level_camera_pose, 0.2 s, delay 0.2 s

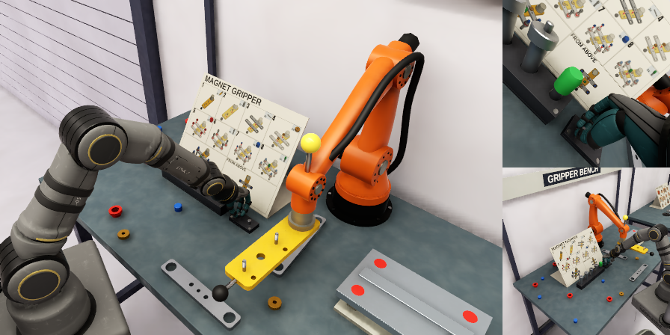R -27 756 807, 0 100 0, 68 0 73, 3, tips 13 31 104, 18 46 105, 4 48 105. Base. Camera 782, 1 60 80, 100 -1 0
R493689452500600500568500573003t500500500i500500500m500500500 B500500500

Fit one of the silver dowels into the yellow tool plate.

R493687452500600500568500573000t500504499i500498499m500498499
